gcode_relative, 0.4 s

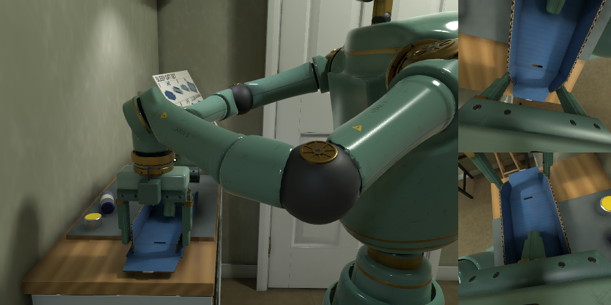R 537 115 28, 3 64 -77, 100 -4 1, 0. L 540 243 41, 0 0 -100, -100 3 0, 92. Base. Camera 424 818 349, -1 -96 -26, -100 1 1

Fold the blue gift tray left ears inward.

T1 G91 G1 X0.5 Y-0.3 Z0.0
T2 G91 G1 X0.7 Y2.7 Z-1.2 A-0.5 B0.2 C0.0 S73.7
